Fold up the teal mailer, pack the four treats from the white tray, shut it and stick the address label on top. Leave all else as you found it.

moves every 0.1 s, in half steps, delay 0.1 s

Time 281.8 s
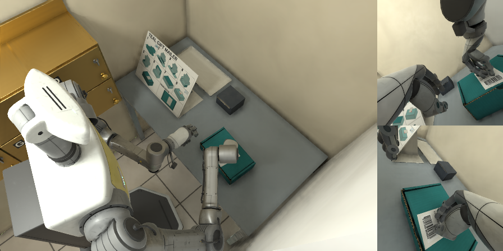C562 R534813372494599485537516592013t516536634i525566636m507565635r489565631e509757267 L497795387536585538434552445025t515470634i524429635m506429636r489428632e385772388

R471510476i500498499
R471508474
R471508476
R475506478
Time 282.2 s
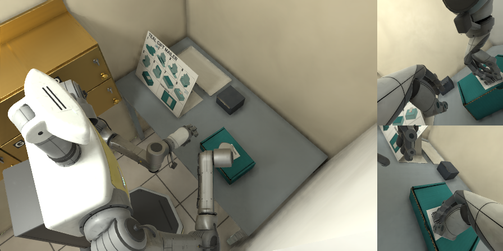C562 R528814367494599485537516591011t516536634i525564635m507565635r489565631e506759263 L497795387536585538434552445025t515470634i524429635m506429636r489428632e385772388

R482506485
R493508493i500502501m500500501
R497508495
hold
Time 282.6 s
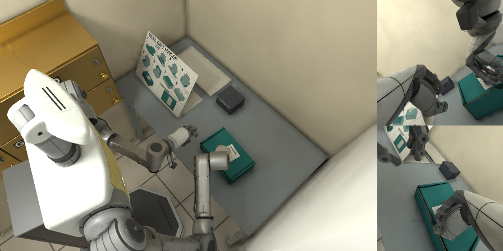C562 R526814366494599485537516591010t516536634i525563635m506564635r489565631e505760261 L497795387536585538434552445025t515470634i524429635m506429636r489428632e385772388

Ri500503501
hold
R499504494498498502500i500504501m500502501
R508482489498492502500
R515458482498488502500
R513446463498490502500i501500500
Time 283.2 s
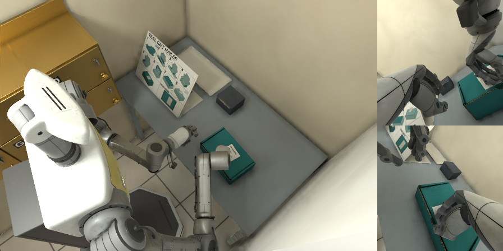C562 R527811364494598484533517593013t516536634i525566636m506565636r489565631e509758260 L497795387536585538434552445025t515470634i524429635m506429636r489428632e385772388

R504448440498494500500i500498500m500499500
R501450421
R498452411
R497452407
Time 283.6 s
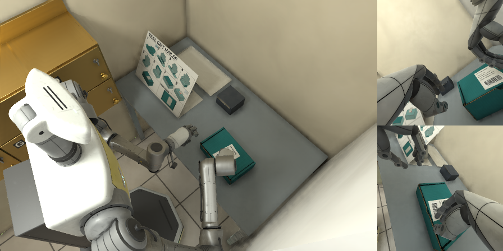C562 R528800351495598483529518594012t516536634i525565636m506564636r489565631e511754244 L497795387536585538434552445025t515470634i524429635m506429636r489428632e385772388

R496458413
R497474445
R498490482
hold
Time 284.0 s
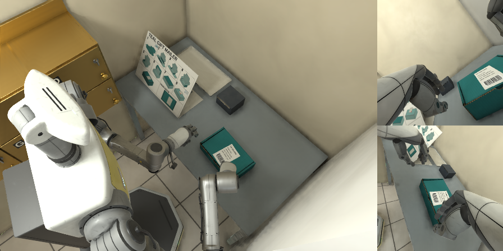C562 R528793336494598483529518594012t516536634i525564636m506564636r489565631e511751233 L497795386536585538434552445025t515470634i524429635m506429636r489428632e385772388

hold
R496494499t500498500i500502499m500502499r500502500 L494494497t500502500i500498500m500498500r500498500
R493488495t499495500i500505499m500506499r500505500 L493490495t499506500i500495500m500495500r500494500
R493486493t499492500i500509500m500509500r500508500 L493488495t499509500i500492500m500492500r500491500
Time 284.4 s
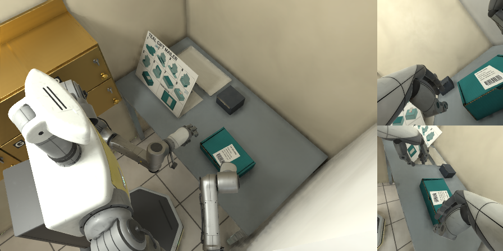C562 R527793336494598483529518594014t516535634i525565635m506565635r489566631e511750233 L497794386536585538434552445028t515471634i524427635m506427636r489427632e384772388

R493488495t498490500i500510500m500510500r500510500 L492488497t498510500i500490500m500490500r500490500
R492490497t498489500i500511500m500510500r500511500 L492488497t498510500i500489500m500489500r500490500
R492490497t498489500i500511500m500510500r500511500 L492488497t499508500m500492500r500493500
Rt498489500i500511500m500511500r500511500
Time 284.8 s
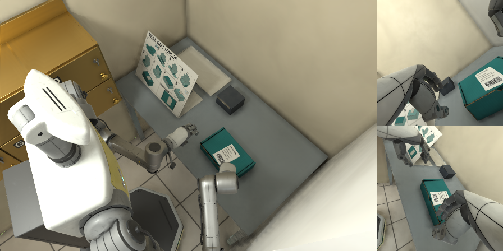C562 R526790335494598483529518594039t514523634i525578635m506578635r489579631e511750232 L496792386536585538434552445053t513483634i524415635m506415636r488414632e384772387

Rm500508500
Ri500504500r500504500
R498498500
hold
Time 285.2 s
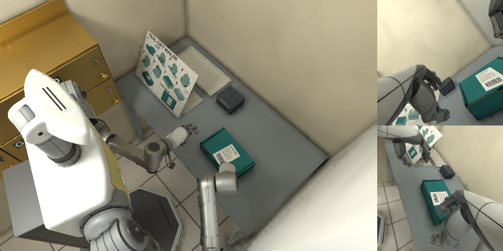C562 R526790335494598483529518594057t513514634i525588635m506588635r488588631e511750232 L496791386536585538434552445058t513486634i524413635m506412636r488412632e384772387

hold
L496498497
R496498499 L494498497
hold
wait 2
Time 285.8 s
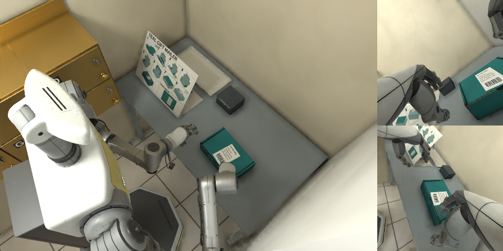C562 R526790335494598483529518594057t513514634i525588635m506588635r488588631e511750232 L495791385536585538434552445058t513486634i524413635m506412636r488412632e383772387

hold
hold
hold
hold
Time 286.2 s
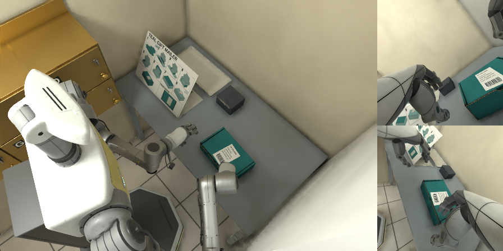C562 R526790335494598483529518594057t513514634i525588635m506588635r488588631e511750232 L495791385536585538434552445058t513486634i524413635m506412636r488412632e383772387

hold
hold
hold
hold
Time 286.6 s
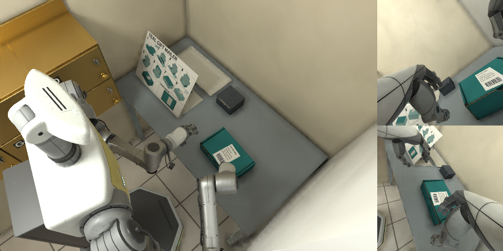C562 R526790335494598483529518594057t513514634i525588635m506588635r488588631e511750232 L495791385536585538434552445058t513486634i524413635m506412636r488412632e383772387

done
